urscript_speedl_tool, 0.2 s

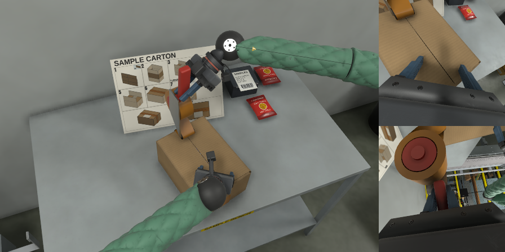R -14 777 712, -70 60 -40, 52 5 -85, 22. L 101 961 539, 17 70 70, 97 0 -23, 88. Base. Camera 1110, 1 80 60, 100 -2 0

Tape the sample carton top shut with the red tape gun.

speedl(in_tool([0.001, 0.006, -0.001, 0.00, 0.00, 0.00]), a=5) # right
rq_move(255) # right
speedl(in_tool([0.001, 0.002, -0.001, 0.00, 0.00, 0.00]), a=5) # left
rq_move(51) # left
set_base([0.000, 0.000, 0.00])
